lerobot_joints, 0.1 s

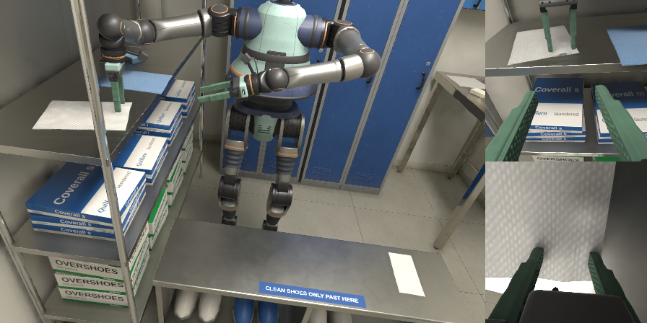R joints 72 62 -52 74 -105 107 -94, 478 -470 1064, 2 -1 -100, -98 -20 -2, 50. L joints 89 11 -101 88 -38 10 -54, 445 -215 1116, 9 -95 -29, -100 -9 0, 64. Torso joints 421. Camera 1379 -42 1541, -82 -2 -58, -10 99 9
{"right_j1.pos": 71.6, "right_j2.pos": 61.5, "right_j3.pos": -52.3, "right_j4.pos": 73.8, "right_j5.pos": -105.4, "right_j6.pos": 106.6, "right_j7.pos": -94.5, "right_grip.pos": 62, "left_j1.pos": 89.1, "left_j2.pos": 11.0, "left_j3.pos": -101.1, "left_j4.pos": 87.6, "left_j5.pos": -38.5, "left_j6.pos": 9.8, "left_j7.pos": -53.9, "left_grip.pos": 80, "t1.pos": 420.7}

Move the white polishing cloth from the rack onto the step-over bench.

{"right_j1.pos": 70.5, "right_j2.pos": 60.9, "right_j3.pos": -51.9, "right_j4.pos": 77.3, "right_j5.pos": -104.8, "right_j6.pos": 107.3, "right_j7.pos": -83.1, "right_grip.pos": 62, "left_j1.pos": 86.2, "left_j2.pos": 2.3, "left_j3.pos": -99.1, "left_j4.pos": 78.6, "left_j5.pos": -39.1, "left_j6.pos": 9.7, "left_j7.pos": -54.6, "left_grip.pos": 80, "t1.pos": 420.5}
